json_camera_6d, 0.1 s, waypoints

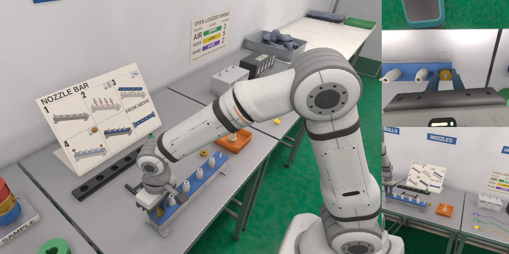R -94 246 723, -4 79 61, -57 48 -66, 29. Base. Camera 716, 4 -79 -61
{"arm": {"position": [-0.094, 0.246, 0.723], "rotation": [0.820, 0.375, -0.432, -0.571, 0.483, -0.664], "gripper": 0.029}, "base": [0.000, 0.000, 0.000]}

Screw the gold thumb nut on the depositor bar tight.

{"arm": {"position": [-0.095, 0.245, 0.724], "rotation": [0.580, 0.519, -0.628, -0.814, 0.333, -0.476], "gripper": 0.018}, "base": [0.000, 0.000, 0.000]}
